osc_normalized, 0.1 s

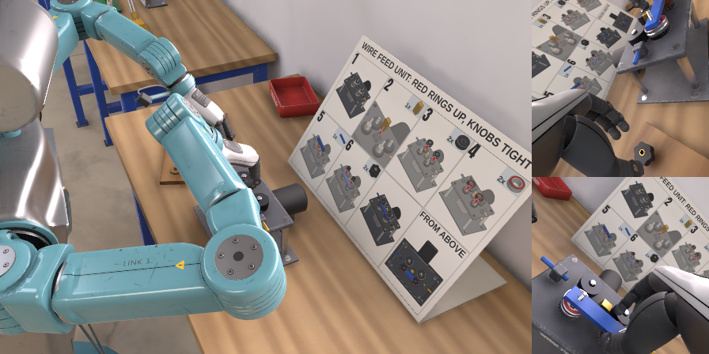R 488 -68 139, 0 0 -100, 100 5 0, 17, tips 15 25 124, 15 69 125, 6 43 75. L 503 168 75, 0 1 -100, -78 63 0, 41, tips 15 -19 124, 24 -74 125, 6 -74 126. Base. Camera 263 -729 773, 30 70 -65, 93 -38 2

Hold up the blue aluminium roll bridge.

[0.002, -0.001, -0.014, 0.000, 0.000, 0.000, 0.74, 0.000, 0.016, 0.000, 0.001, -0.018, -0.002, 0.000, 0.000, 0.000, -0.001, 0.001, 0.091, 0.002, -0.003, -0.169, 0.14, 0.000, 0.000, 0.000, 0.000, 0.000, 0.000, 0.000, 0.000, 0.000, 0.000, 0.000, 0.000]
